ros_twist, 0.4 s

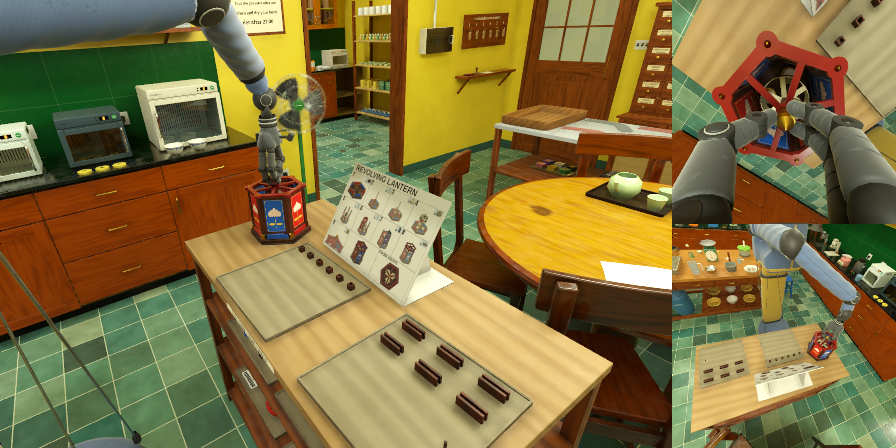R 902 85 214, 0 -1 -100, -81 -59 1, 12, tips 0 -19 176, 15 12 177, -15 18 178. Base. Camera 307 -1088 679, 52 72 -45, 80 -60 -5

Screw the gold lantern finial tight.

twist: {linear: {x: 0.000, y: -0.006, z: 0.000}, angular: {x: 0.02, y: -0.02, z: -1.89}}
gripper: {position: 0.000}
thumb: {thumb_x: 0.000, thumb_y: 0.000, thumb_z: 0.000}
index: {index_x: 0.000, index_y: 0.000, index_z: 0.000}
middle: {middle_x: 0.000, middle_y: 0.000, middle_z: 0.000}
cmd_vel: {linear: {x: 0.000, y: 0.000}, angular: {z: 0.000}}
